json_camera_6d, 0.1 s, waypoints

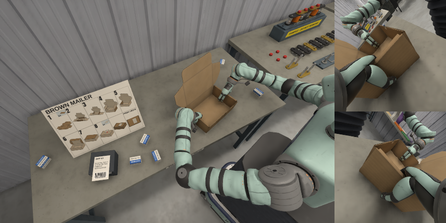R 360 -81 1090, -1 58 81, -74 54 -39, 24, tips 13 21 105, 18 58 105, 3 58 105. L 173 66 1009, 4 54 84, -75 58 -33, 3, tips 13 -34 102, 15 -50 103, 4 -50 103. Base. Camera 896, -2 -56 -83
{"right": {"position": [0.360, -0.081, 1.090], "rotation": [0.672, 0.606, -0.426, -0.741, 0.544, -0.394], "gripper": 0.024, "thumb": [0.013, 0.021, 0.105], "index": [0.018, 0.058, 0.105], "middle": [0.003, 0.058, 0.105]}, "left": {"position": [0.173, 0.066, 1.009], "rotation": [0.663, 0.615, -0.427, -0.747, 0.578, -0.329], "gripper": 0.003, "thumb": [0.013, -0.034, 0.102], "index": [0.015, -0.050, 0.103], "middle": [0.004, -0.050, 0.103]}, "base": [0.000, 0.000, 0.000]}

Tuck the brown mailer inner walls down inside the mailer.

{"right": {"position": [0.360, -0.080, 1.091], "rotation": [0.672, 0.604, -0.428, -0.740, 0.538, -0.403], "gripper": 0.024, "thumb": [0.013, 0.021, 0.104], "index": [0.018, 0.059, 0.105], "middle": [0.003, 0.058, 0.105]}, "left": {"position": [0.173, 0.072, 1.018], "rotation": [0.669, 0.610, -0.424, -0.742, 0.585, -0.329], "gripper": 0.000, "thumb": [0.016, -0.060, 0.088], "index": [0.017, -0.033, 0.096], "middle": [0.004, -0.045, 0.100]}, "base": [0.000, 0.000, -0.001]}
